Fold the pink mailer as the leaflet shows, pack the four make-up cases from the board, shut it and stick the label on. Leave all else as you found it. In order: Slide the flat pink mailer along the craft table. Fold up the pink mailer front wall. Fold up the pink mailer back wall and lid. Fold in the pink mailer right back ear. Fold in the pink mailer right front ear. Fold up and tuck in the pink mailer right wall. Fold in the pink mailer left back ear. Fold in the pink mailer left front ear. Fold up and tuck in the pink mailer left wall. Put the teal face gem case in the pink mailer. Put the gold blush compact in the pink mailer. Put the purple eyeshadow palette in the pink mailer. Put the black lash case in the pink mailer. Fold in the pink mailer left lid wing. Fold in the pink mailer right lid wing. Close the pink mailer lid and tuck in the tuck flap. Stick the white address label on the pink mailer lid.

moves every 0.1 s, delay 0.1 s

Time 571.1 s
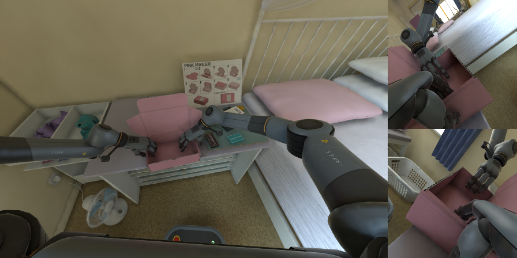C548 R499647353496600501405497468096t517491622i529606623m506607625r482607621e579569304 L446639333515599504404516477014t517464622i525434624m506434624r486434620e381540273 E503548

Rm499490503
Rm499490503
Rm499490503
Rm499490503 Li499517494m500508497r500504499
Rm499491502
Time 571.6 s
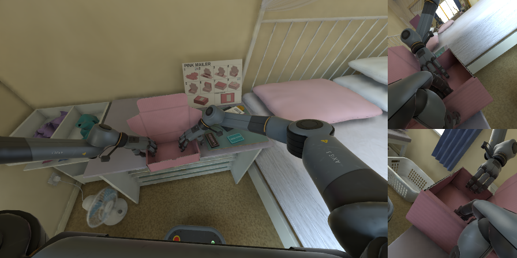C548 R500647353496600501405497468096t517491622i529606623m506607625r482607621e579569304 L446639333515599504404516477013t517464622i525435624m506434624r486434620e381540273 E503548

Rm499491502
Rm499491502
Rm499491503
Rt501501500m499491503
Rm499491503
Rm499491503
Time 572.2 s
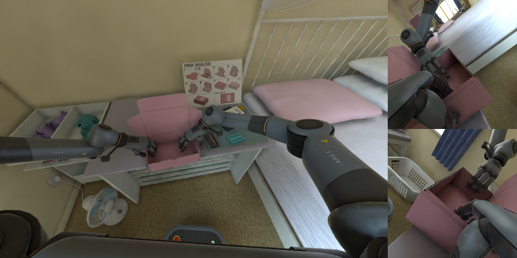C548 R500647353496600501405497468096t517491622i529606623m506607624r482607621e579569304 L446639333515599504404516477013t517464622i525435624m506434624r486434620e381540273 E503548

Rt501502501m499490503
Rm499490503
Rm499490503
Rm499490503
Rt501501500m499490503
Rm499490503
Rm499490503
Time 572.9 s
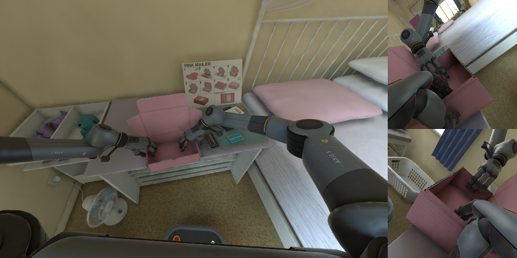C548 R500647353496600501405497468096t518492622i529606623m506607625r482607621e579569304 L446639333515599504404516477013t517464622i525435624m506434624r486434620e381540273 E503548

Rm499490503
Rm499490502
Rm499490502
Rm499490502
Rm499491503
Rt500501500m499491503
Rm499491503
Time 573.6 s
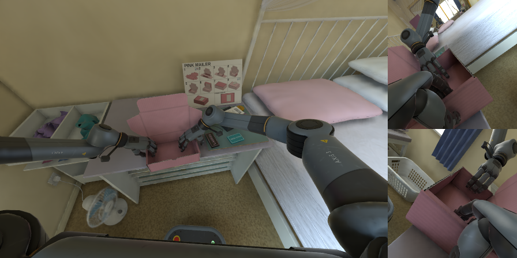C548 R500647353496600501405497468096t518491622i529606623m506607624r482607621e579569304 L446639333515599504404516477013t517464622i525435624m506434624r486434620e381540273 E503548

Rm499491503
Rm499490503
Rm499490503
Rm499490503
Rm499490503
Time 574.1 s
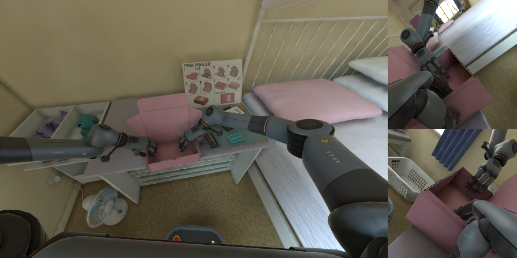C548 R500647353496600501405497468096t517491622i529606623m506607624r482607621e579569304 L446639333515599504404516477013t517464622i525435624m506434624r486435620e381540273 E503548

Rm499490503
Rm499491503
Rm499491503
Rm499491503
Rm499490502
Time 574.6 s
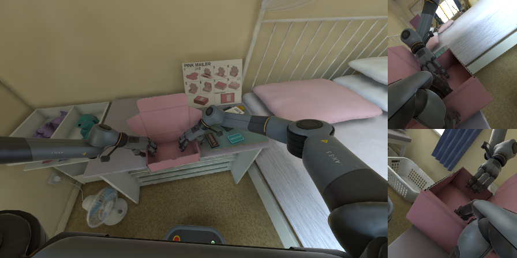C548 R500647353496600501405497468096t517491622i529606623m506607625r482607621e579569304 L446639333515599504404516477012t517464622i525435624m506435624r486435620e381540273 E503548

Rm499490502
Rm499491502 Lt506467483i499515495m500506498r500504499
Rm499491503
Rm499491503
Rm499491503
Rm499491503
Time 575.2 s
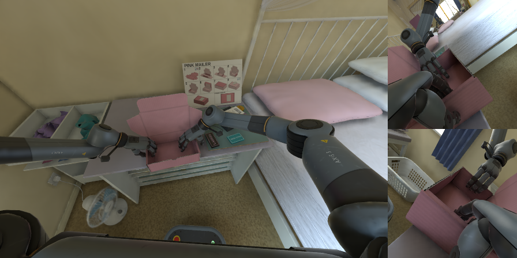C548 R500647353496600501405497468096t517491622i529606623m506607624r482607621e579569304 L446639333515599504404516477012t517464622i525435624m506435624r486435620e381540273 E503548

Rm499491503
Rm499491503
Rm499491503
Rm499491503
Rm499491503
Rm499491503
Rm499491503
Rt501501500m499491503
Rm499491502
Rm499491502
Rm499491502
Rm499491503
Rm499491503
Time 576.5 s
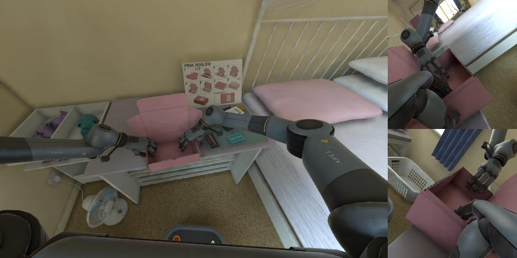C548 R500647353496600501405497468096t518491622i529606623m506607624r482607621e579569304 L446639333515599504404516477012t517463622i525435624m506435624r486435620e381540273 E503548

Rm499491503
Rm499490503
Rm499490503
Rm499490503
Rm499490503
Rm499490503
Rm499490503
Rm499490503
Rm499490503
Rm499490503
Rm499490503
Rm499490503
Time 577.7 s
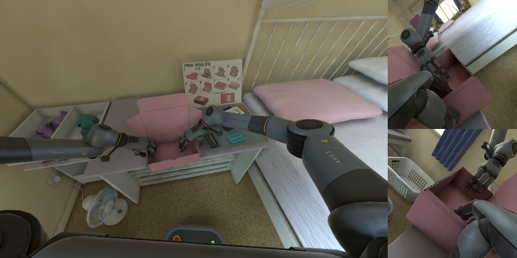C548 R500647353496600501405497468096t518491622i529606623m506607625r482607621e579569304 L445639333515599504404516477012t517463622i525436624m506435624r486435620e381540273 E503548

Rm499490503
Rm499490503
Rm499490503
Rm499490503 Li500514495r500504498
Rm499490503
Rm499490503
Rm499490502
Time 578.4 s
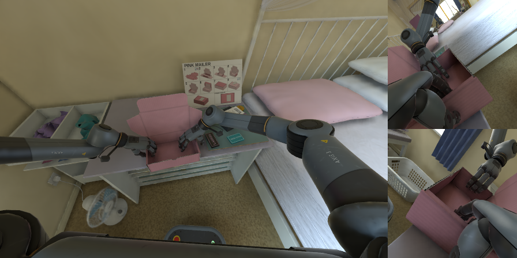C548 R500647353496600501405497468096t518491622i529606623m506607625r482607621e579569304 L445639333515599504404516477011t517463622i525436624m506435623r486436620e381540273 E503548

Rt500501500m499490502
Rm499490502
Rm499490503
Rm499490503
Rm499490503
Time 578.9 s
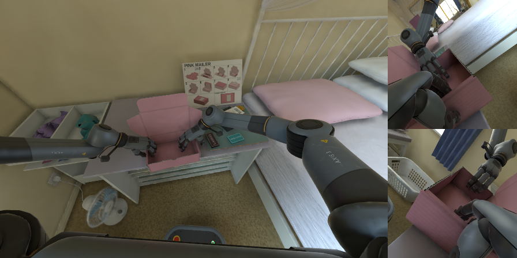C548 R500647353496600501405497468096t517491621i529606623m506607624r482607621e579569304 L445639333515599504404516477010t517463622i525436623m506436623r486436619e381540273 E503548

Rm499490503 Li500513496r499503499
Rm499490503
Rm499490503
Rm499490503
Rm499490503
Rm499490503
Rm499490503
Rm499490503
Rm499490503
Rm499490503
Rm499490503
Rm499490503
Rm499490503
Rm499490503
Rm499490503
Rm499490503
Rm499490503
Rm499490503
Rm499490503
Rm499490503
Rm499490503 Lt505468482i500512496r499503499
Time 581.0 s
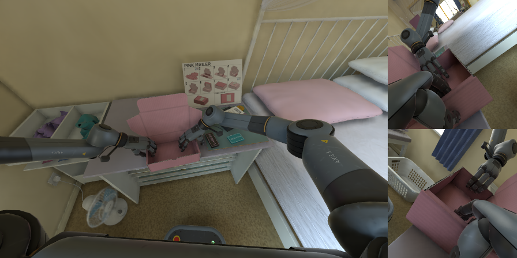C548 R500647353496600501405497468096t517491621i529606623m506607625r482607621e579569304 L445639333515599504404516477010t517463622i525436623m506436623r486436619e381540273 E503548

Rm499490503
Rm499490503
Rm499490503
Rm499490503
Rm499490503
Rm499490503
Rm499490503
Rm499490503
Rm499490503
Rm499490503
Rm499490503
Rm499490503
Rm499490503
Rm499490503
Rm499490503
Rm499490503 Li500513497m500505499r499503499
Rm499490503 Li500513497r499503499
Rm499490503 L501501502i500513496r499503499
Rm499490503 Li500513495r499503499
Rm499490502 L501501502i500513495r499503499
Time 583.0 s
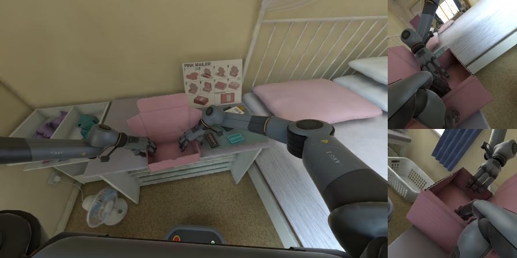C548 R500647353496600501405496468096t517491621i529606623m506607625r482607621e579569304 L445639333515599504404516477009t517462621i525436624m506435624r486435619e381540273 E503548

Rm499490502 Li500513496r499503499
Rt501501501m499490502 L501501502t505469483i500513496r499503499
Rm499490503 Li500513496r499503499
Rm499490503 L501501502t506467482i499516495m500508498r499503499
Rm499490503 Li499516495r499503499
Rm499490503 Lt504474488i500512497m500506499r499502500
